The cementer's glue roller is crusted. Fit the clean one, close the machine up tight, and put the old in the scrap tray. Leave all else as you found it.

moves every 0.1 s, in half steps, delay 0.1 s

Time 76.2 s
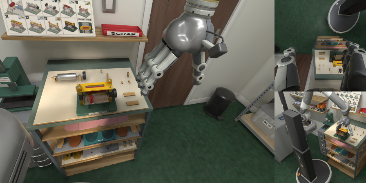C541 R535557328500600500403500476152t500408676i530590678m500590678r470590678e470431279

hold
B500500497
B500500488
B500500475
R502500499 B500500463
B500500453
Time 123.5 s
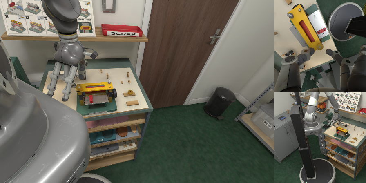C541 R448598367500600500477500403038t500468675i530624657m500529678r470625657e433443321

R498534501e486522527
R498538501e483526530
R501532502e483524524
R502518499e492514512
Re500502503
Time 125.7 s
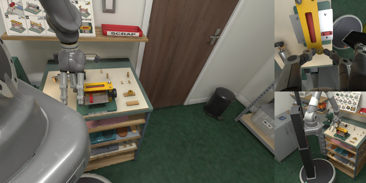C541 R448606367501600500522500402021t500476675i530611668m500520677r470611668e433447328

R500500500498392501500i500492505r500492505
R500500500498392501500i500492504r500492505
R500502500500394500500
R499502498500394500500
R499500498498394501500i500495502
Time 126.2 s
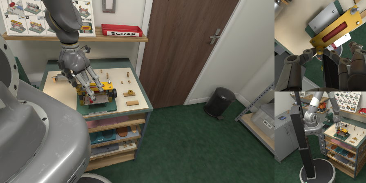C541 R448606367501600500598499479021t500476675i530599674m500520677r470600675e446445329

R499502498498394501500
R499502498498394501500
R499502498500392500500
R500502497500392500500
R500502497498394501500e545504504
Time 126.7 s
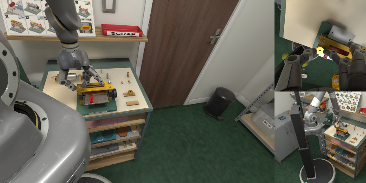C541 R448606368500600501574499567020t500477675i530595676m500520677r470600675e454445330

R500502497498394501500
R500502497500394500500t500507498i500502499m500486495r500501499
R499504496499394498500t500503499i500506497m500492498r500503498
R500504497499394498500t500502500i500511495m500494499r500506496
R502504496498394501500i500512494m500493498r500509495
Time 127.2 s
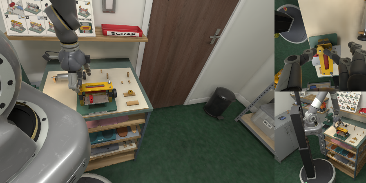C541 R448606368500600501470500595022t500476675i530601673m500521678r470602673e466446331

R502504496498394501500i500510494r500509495
R502504496500394500500t500503499i500507496r500507496
R502504496499394498500i500504497r500503497
R502504499499394498500r500503497
R502504499498394501500r500502499e546516506
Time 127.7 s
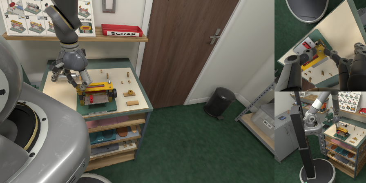C541 R448605368500600500403500523022t500476675i530611667m500521678r470612667e476449332

R503504497498394501500
R503504497500394500500
R502504499499396498500m500492497r500503498
R502504499499398498500
R502504499500398500500
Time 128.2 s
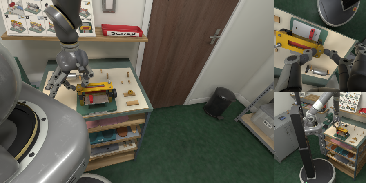C541 R448605367500600500430500429022t500476675i530612667m500521678r470615665e486452332

R502504499500398500500i500499501r500502499e540520501
R502504499500402500500
R503504500500404500500
R500504500500430500500t500504499i500499501m500492498r500499501
R500504500499470498500r500497502
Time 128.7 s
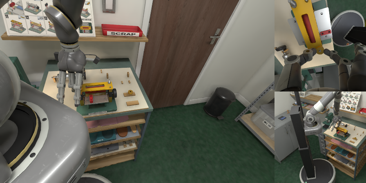C541 R448605367500600501507501400022t500476675i530611667m500521677r470616664e494456332

hold
Ri500499501m500490497r500499500
Rt500504499r500498501
R502504499498502501500t500502500m500495499r500499501
Rt500499500i500500499m500501500r500501500
Rt500498500m500502500r500501500
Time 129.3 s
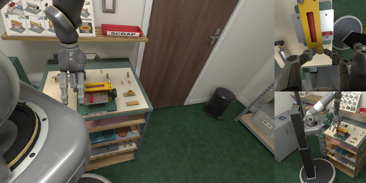C541 R448605367500600500514500401022t500476675i530610669m500521678r470613666e495456332

Rt500497500i500501499m500503500
R500504497500530500500t500496500m500504500e474488503
R499502498500572500500t500494500i500505497m500506500r500503497e442470501
R500498500500596500500t500494500i500509494r500505496
R500498500500602500500i500510492
